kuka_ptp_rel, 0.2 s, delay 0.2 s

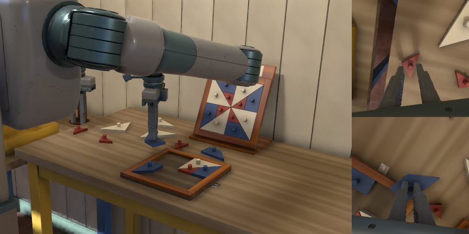R joints 77 16 -93 104 75 -86 -31, 525 11 891, 1 0 -100, 87 50 1, 12. L joints 56 62 -71 116 -109 87 77, 503 360 869, 0 0 -100, 42 -91 0, 27. Torso joints 765. Base. Camera -541 -922 1423, 75 59 -31, 63 -78 3

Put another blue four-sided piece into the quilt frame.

R: PTP_REL {A1 0.45, A2 3.88, A3 -0.79, A4 1.55, A5 -0.01, A6 1.37, A7 -7.50}
R: GRIP(0.4)
L: PTP_REL {A1 0.01, A2 0.03, A3 0.02, A4 -0.05, A5 0.05, A6 -0.02, A7 -0.07}
